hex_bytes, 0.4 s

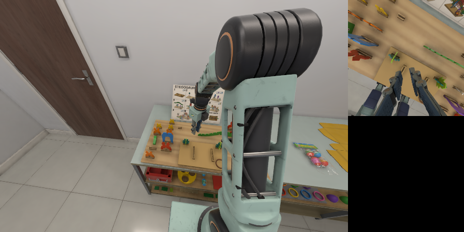R 133 545 459, 1 100 2, 80 -2 59, 22. Base. Camera 735, 0 68 73, 100 0 0

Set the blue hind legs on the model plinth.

A715AC7A5826804479D72800800800
